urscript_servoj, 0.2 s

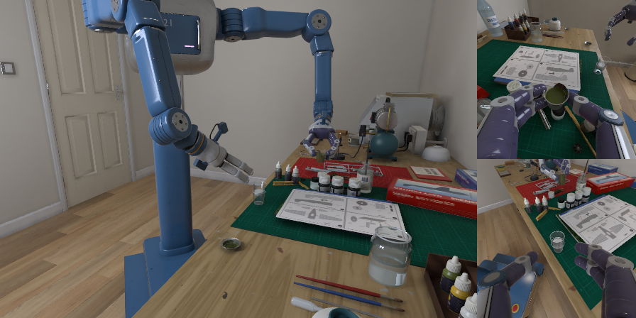R joints 91 -16 66 73 -57 -60, 504 86 857, -22 77 -59, 96 26 -1, 56, tips 0 -37 145, 12 36 146, -12 36 146. L joints 106 71 95 68 -44 -84, 441 412 864, 66 -51 -55, -61 -79 0, 27, tips 0 22 145, 12 -23 146, -12 -21 145. Torso joints 844. Camera 1170 -185 1086, -89 37 -26, 38 93 0
servoj([1.5916, -0.2744, 1.1593, 1.2826, -0.9966, -1.0558]) # right
rq_move(142) # right
set_thumb([0.000, -0.037, 0.145]) # right
set_index([0.012, 0.036, 0.146]) # right
set_middle([-0.012, 0.036, 0.146]) # right
servoj([1.8433, 1.2308, 1.6567, 1.1894, -0.7616, -1.4614]) # left
rq_move(201) # left
set_thumb([0.000, 0.022, 0.145]) # left
set_index([0.012, -0.023, 0.146]) # left
set_middle([-0.012, -0.021, 0.145]) # left
set_torso([0.844])

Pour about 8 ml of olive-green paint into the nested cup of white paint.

servoj([1.5526, -0.3136, 1.1165, 1.3091, -0.9702, -1.0482]) # right
rq_move(163) # right
set_thumb([0.000, -0.029, 0.144]) # right
set_index([0.012, 0.029, 0.145]) # right
set_middle([-0.012, 0.029, 0.145]) # right
servoj([1.8332, 1.1695, 1.7277, 1.2432, -0.7573, -1.5481]) # left
rq_move(231) # left
set_thumb([0.000, 0.012, 0.142]) # left
set_index([0.012, -0.013, 0.143]) # left
set_middle([-0.012, -0.014, 0.144]) # left
